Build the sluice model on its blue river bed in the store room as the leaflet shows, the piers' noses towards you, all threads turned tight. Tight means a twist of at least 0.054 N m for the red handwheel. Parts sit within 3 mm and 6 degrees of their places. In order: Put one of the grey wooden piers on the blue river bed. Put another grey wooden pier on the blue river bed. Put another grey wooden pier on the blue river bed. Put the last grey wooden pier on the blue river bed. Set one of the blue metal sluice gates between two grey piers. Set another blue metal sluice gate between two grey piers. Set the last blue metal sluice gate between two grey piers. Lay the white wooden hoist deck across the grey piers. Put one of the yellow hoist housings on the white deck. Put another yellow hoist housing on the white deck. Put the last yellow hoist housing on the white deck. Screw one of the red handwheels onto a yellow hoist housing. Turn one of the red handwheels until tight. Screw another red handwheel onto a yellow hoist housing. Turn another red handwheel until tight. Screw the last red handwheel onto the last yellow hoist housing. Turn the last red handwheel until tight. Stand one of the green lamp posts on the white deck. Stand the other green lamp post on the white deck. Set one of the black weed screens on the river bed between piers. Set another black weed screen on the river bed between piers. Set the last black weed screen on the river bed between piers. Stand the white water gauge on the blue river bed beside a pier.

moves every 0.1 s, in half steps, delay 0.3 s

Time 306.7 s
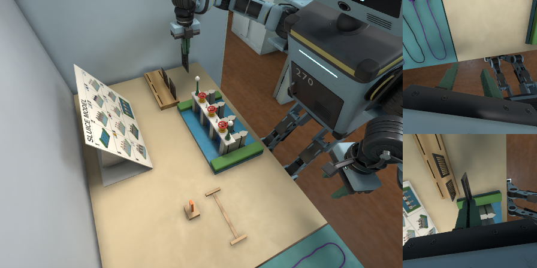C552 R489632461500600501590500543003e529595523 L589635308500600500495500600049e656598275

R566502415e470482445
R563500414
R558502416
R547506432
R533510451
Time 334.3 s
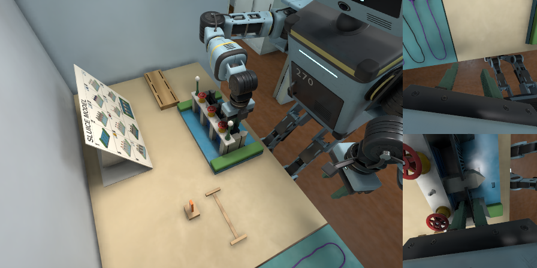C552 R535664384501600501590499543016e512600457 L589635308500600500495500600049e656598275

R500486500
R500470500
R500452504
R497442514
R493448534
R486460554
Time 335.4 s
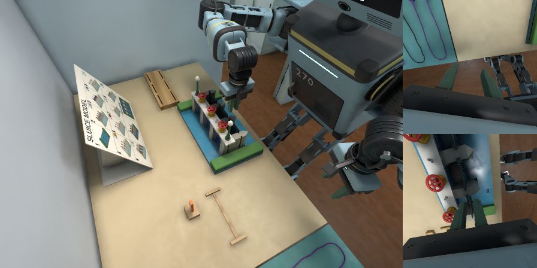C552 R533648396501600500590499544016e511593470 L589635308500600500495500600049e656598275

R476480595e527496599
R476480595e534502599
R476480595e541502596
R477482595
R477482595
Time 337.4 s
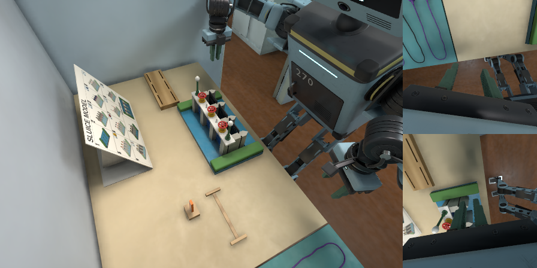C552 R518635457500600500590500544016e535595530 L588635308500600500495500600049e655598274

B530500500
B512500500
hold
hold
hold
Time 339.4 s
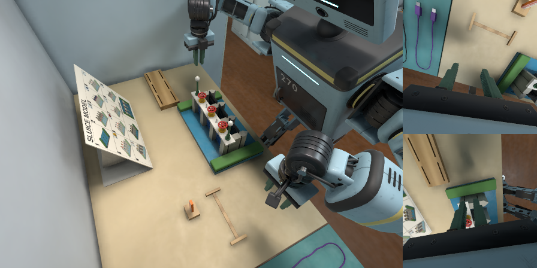C552 R501635449500600500590500544016e518595522 L548639302500600501442500581048e616600267

L413534509500436500497
L413534509499436503500
L413536509499438503497
L413540509500438500500e429510543
L414542508500438500497
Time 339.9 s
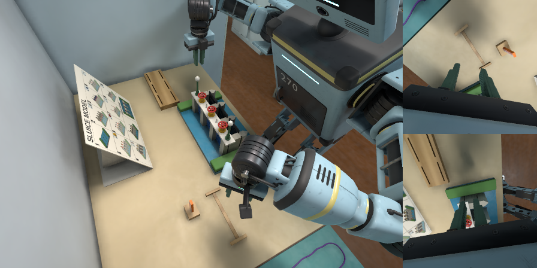C552 R501636449500600500590500544016e518595522 L524647305500600501405500532042e595601274

L425538508499444503500
L438532507499454503497
L456522504501468502500
L473514503501480502500
L489508500
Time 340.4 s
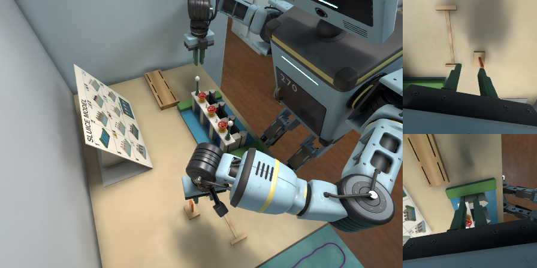C552 R500635449500600500590500544016e518595522 L501658308500600501403500475036e576605287

L497502499
hold
hold
hold
hold
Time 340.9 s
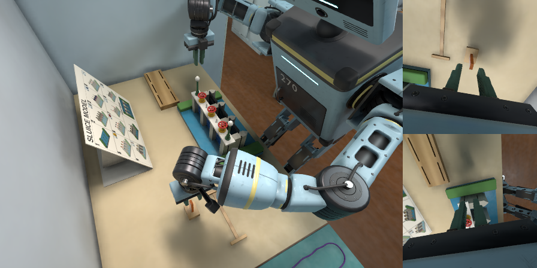C552 R501635449500600500590500544016e518595522 L495662309499600501409499459033e571607292

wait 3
L498510501500496500500
L494522502497492499500
L494536502497492499500
L494544502500494500500
L498540501
L500526500
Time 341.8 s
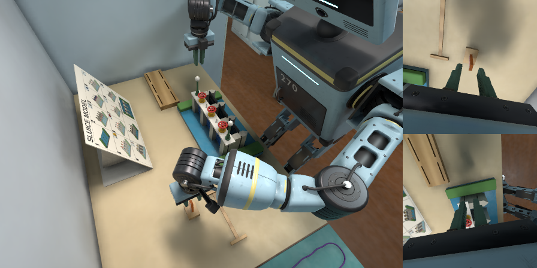C552 R501635449500600500590500544016e518595522 L494664309499600500410499456033e570608293

L500512500
L500504500
hold
L500500500500500500467
hold
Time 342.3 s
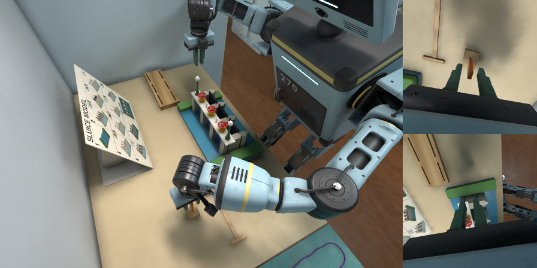C552 R501635449500600500590500544016e518596522 L493673309499600500411499454033e570613294

hold
hold
hold
hold
L500486500
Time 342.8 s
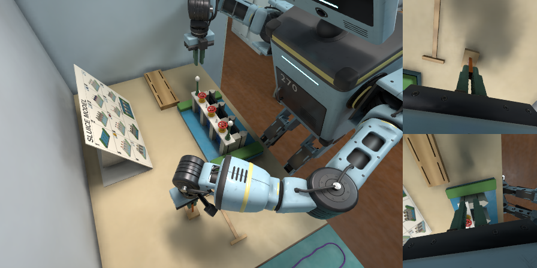C552 R501635449500600500590500544016e518595522 L493673309499600500411499454007e570613294

L500470500e499478498
L500448500
L504434500
L514436503
L529450503
L555472502
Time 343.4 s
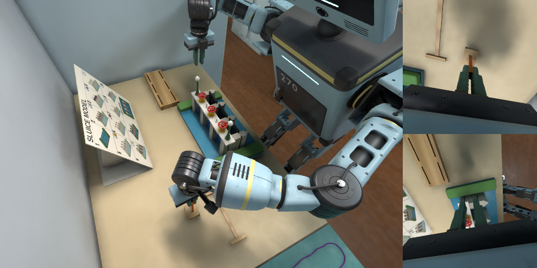C552 R501635449500600500590500543016e518595522 L493666309499600500411499454007e570609293

L579488505
L595498509e568498445
L602500510501502497500e574496449
L604502514e572502456
L602502519e569502464
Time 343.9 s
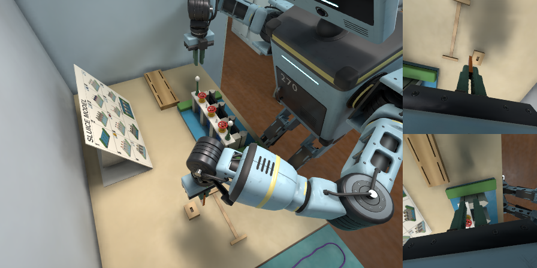C552 R501636449500600500590500544016e518595522 L505655310498600500411498454007e579605284

L601504526
L596500537
L593504549
L586504559
L574504571499502498500e507498495
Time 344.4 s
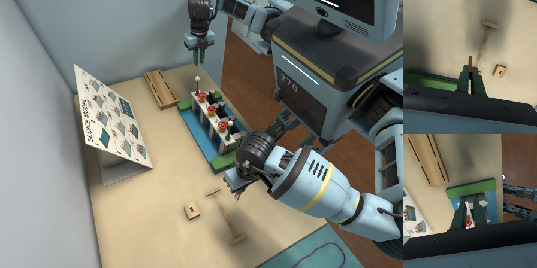C552 R501635449500600500590500543016e518595522 L533654314499600500411499455007e599604273

L561502582e478496505
L546500591e450500519
L531502598502502499500e428504531
L516504604e409504546
L505502602
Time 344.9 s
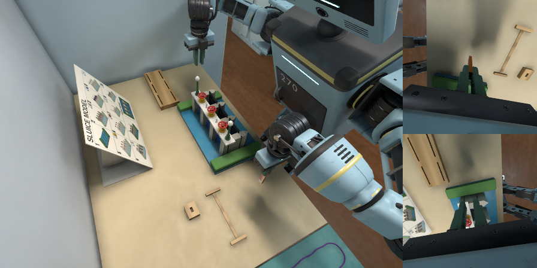C552 R501635449500600500590500543016e518595522 L555655332499600499410499455007e603605271

L492500603
L483502603
L474502602500502500500
L470500598
L470502593
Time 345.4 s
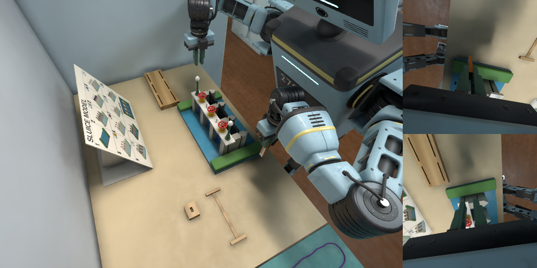C552 R501635449500600500590500544016e518595522 L559655360499600500410499456007e578606285

L472508586
L478524566e466508563
L486538543e482514538
L493540520
L498532505
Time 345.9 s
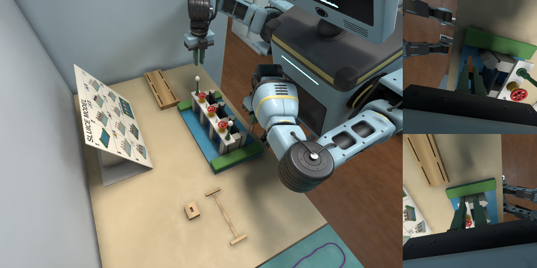C552 R501635449500600500590500544016e518595522 L552656386500600500410500457007e558607309

L500518500
hold
hold
L500500500
hold
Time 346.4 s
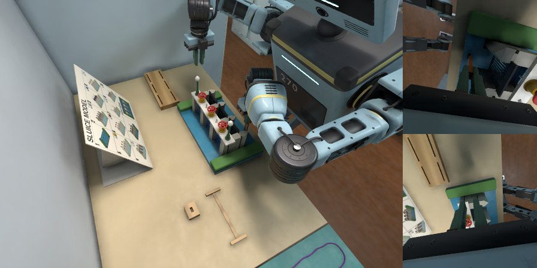C552 R501636449500600500590500544016e518595522 L550665392499600500410500457007e556611315

L502504499
L504508500
L506512498503500501500
L504510498
L502506499500500500500
hold
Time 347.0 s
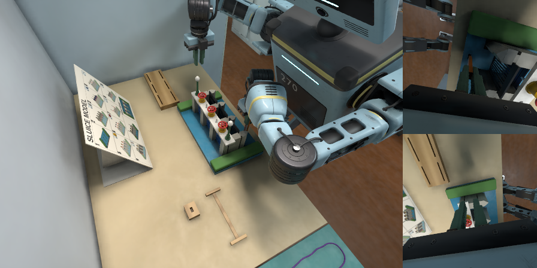C552 R501635449500600500590500543016e518595522 L551666392499600501410500457007e556611315

hold
hold
L499500498
hold
hold
hold
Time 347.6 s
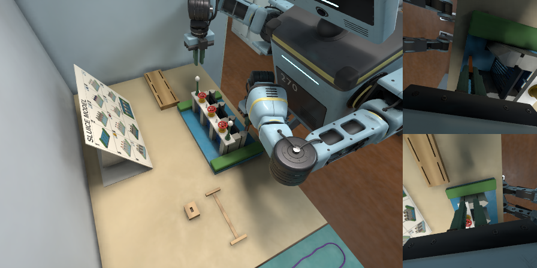C552 R501635449500600500590500543016e518595522 L551667392499600501410500457007e556612314

hold
L500506500
L500512500
L500514500
L500514500
hold
L500504500
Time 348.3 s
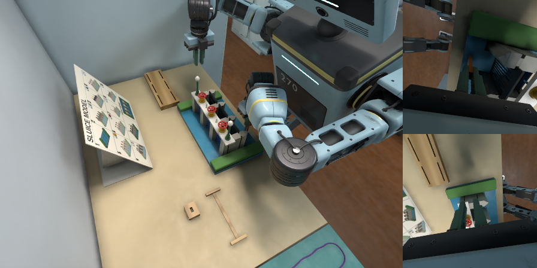C552 R501635449500600500590500544016e518595522 L551669392499600501410500457007e556613314

hold
hold
L500502500
L500500500500500500515
hold
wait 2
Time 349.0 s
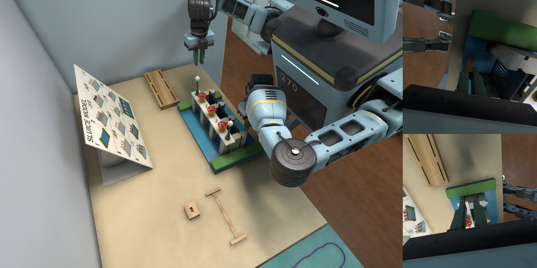C552 R501636449500600500590500544016e518595522 L551670392499600501410500457007e557614314

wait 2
R489496500 L500484500
R474492500500500500507 L499464498500500500504
R452486501 L499440494
R433482501500500500527 L503422486500500500503
R418480501 L509424466
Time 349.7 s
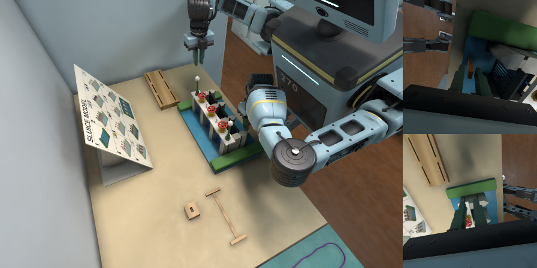C552 R500635449500600500590500543016e518595522 L551669392499600501410500457022e556613314

R411482501500500500540 L514438442499500498508
R416486501 L519458418
R422488501501500502530 L523470401500500500509
R444492500 L525474396
R467496499 L523474397499500498508e585486414
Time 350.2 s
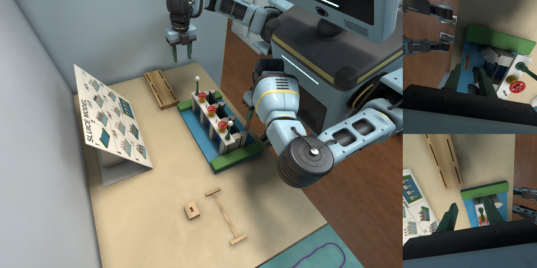C552 R481631449501600500590499544060e513594516 L553651384499600501410500457037e559604307

R485498500e498492496 L524474398e592486421
L524474398499500498509e600490429
L526476398e608494436
L523476397500500500508e613496445
L523474397
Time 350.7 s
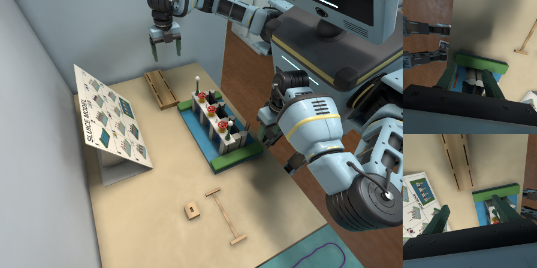C552 R467629449500600500590500544090e509593511 L559643356499600501410500457054e581600282

L524474398499500498509
L521474397
L523476397497500499508
L523476401
L520478409
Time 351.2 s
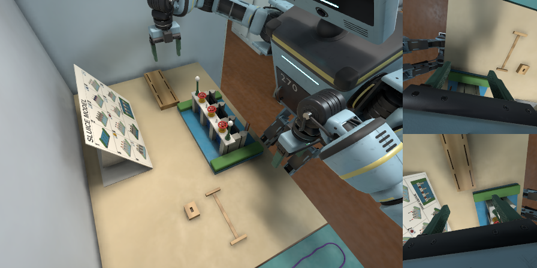C552 R467629449500600500590500544090e509592511 L565636327499600501410500457080e612599268

L515484433
L509490459
L503494481
L499498494500500500505
hold
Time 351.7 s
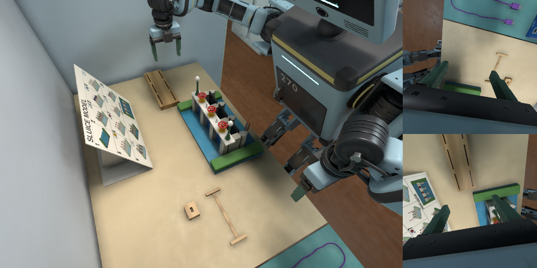C552 R467629449500600500590500544090e509592511 L571630302500600500410500457088e634599266

L500500500500500500497
hold
hold
hold
hold
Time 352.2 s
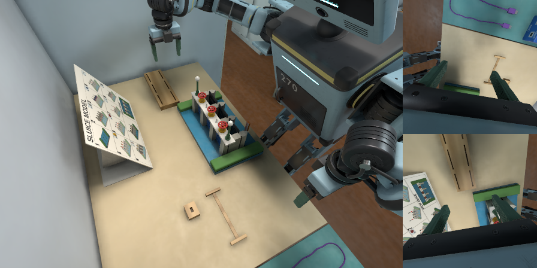C552 R467629449500600500590500544090e509592511 L571629299500600500410500457090e636599266

hold
hold
hold
hold
hold
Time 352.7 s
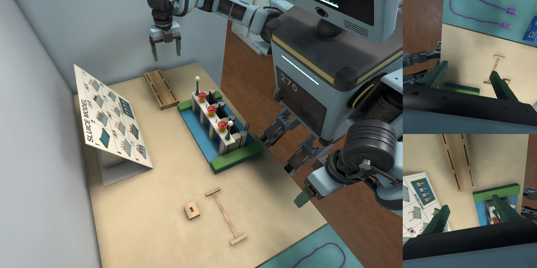C552 R467629449500600500590500544090e509592511 L571629299500600500410500457090e636599266

hold
hold
hold
hold
hold
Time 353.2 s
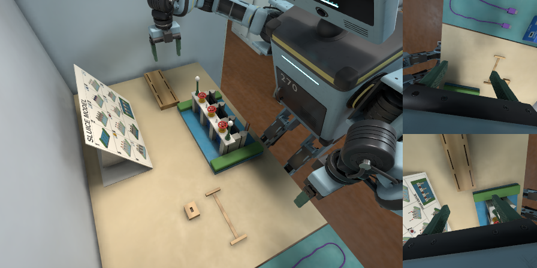C552 R467629449500600500590500544090e509592511 L571629299500600500410500457090e636599266

done
